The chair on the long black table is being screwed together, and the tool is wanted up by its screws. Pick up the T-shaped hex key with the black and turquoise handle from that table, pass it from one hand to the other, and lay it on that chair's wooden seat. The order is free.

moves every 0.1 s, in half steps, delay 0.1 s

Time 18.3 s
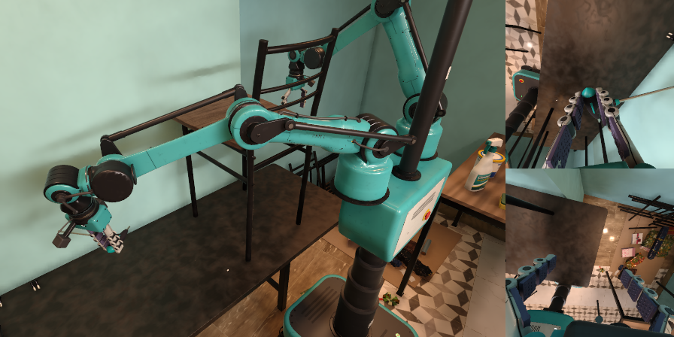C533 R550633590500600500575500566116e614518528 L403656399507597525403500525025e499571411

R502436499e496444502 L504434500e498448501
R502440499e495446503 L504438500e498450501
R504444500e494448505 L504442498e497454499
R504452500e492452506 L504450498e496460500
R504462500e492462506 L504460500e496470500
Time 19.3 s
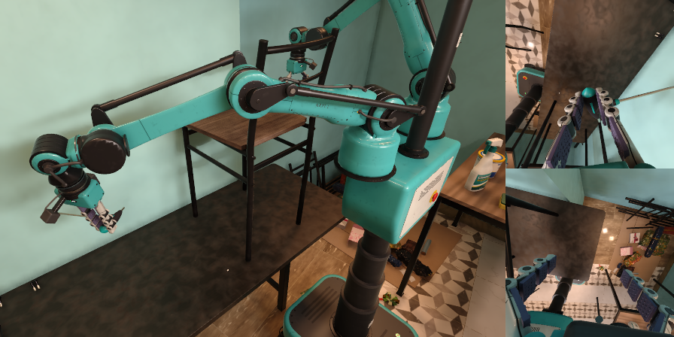C533 R550616591500600500575500566116e614500528 L403639399507597525403500525025e499553411

R504496498
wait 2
R498484492497504499460 L514476487500506500500
R492468482496508500460 L524454471501512502500
R481450469493512499460 L541424455501522502500
R474438459490516498460 L552404447501528502500
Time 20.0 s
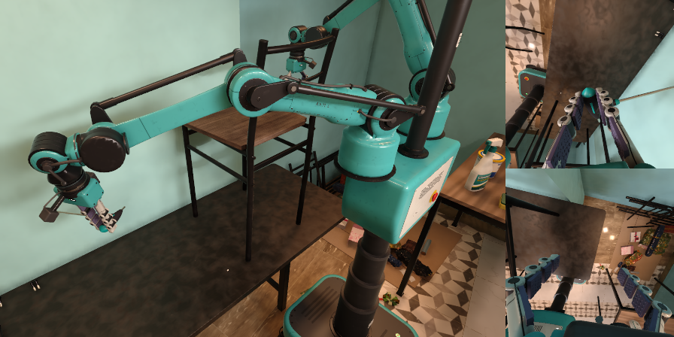C533 R549614589501600499576500565098e614500528 L404637397507597525404500527025e500551411

R468432451490518498468 L566390452500534500500
R465432448489518496500 L573384462500536500500
R461434445488518497500 L580384483500536500500
R459436444488518497500 L585386502502536499500
R458438442488520499500 L590394527502536499500
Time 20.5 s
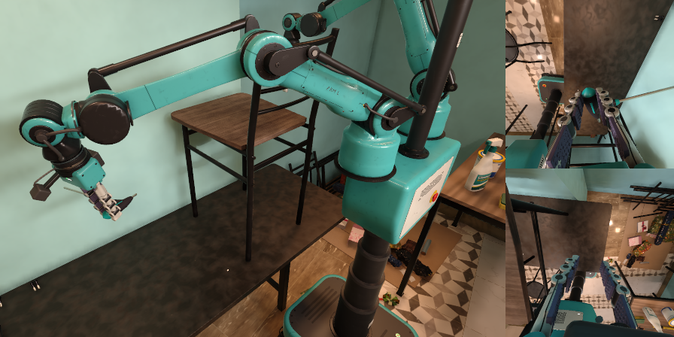C533 R542601580502600492583503555043e615497523 L416616388511597523412499548025e508533409

R457442441488520499500 L591402548502536499500
R456444439488518499500 L588414570500536500500
R453448438488518497500 L585424584500536500500
R451452437488518497500 L581434597502536499500
R450454435488520497500 L578444605502536499500
